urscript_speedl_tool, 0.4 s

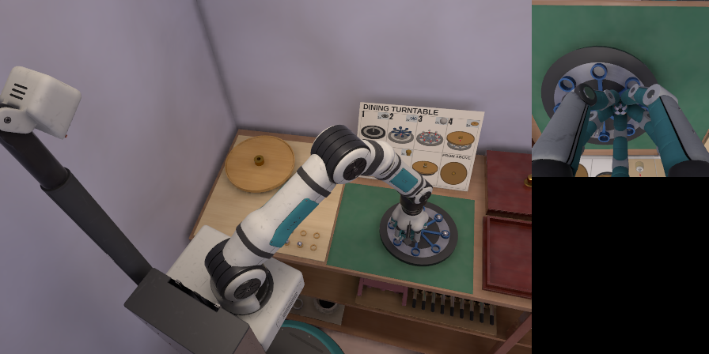R 258 1247 697, 0 100 0, -33 0 94, 15, tips 0 -16 146, 15 -5 145, 9 13 145, -9 13 145, -15 -5 145. Base. Camera 1352, -13 78 62, 99 17 0

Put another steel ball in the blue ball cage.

speedl(in_tool([-0.166, -0.113, 0.078, 0.00, 0.00, 0.00]), a=5)
rq_move(254)
set_thumb([0.000, 0.000, 0.000])
set_index([0.000, 0.000, 0.000])
set_middle([0.000, 0.000, 0.000])
set_ring([0.000, 0.000, 0.000])
set_little([0.000, 0.000, 0.000])
set_base([0.000, 0.000, 0.000])
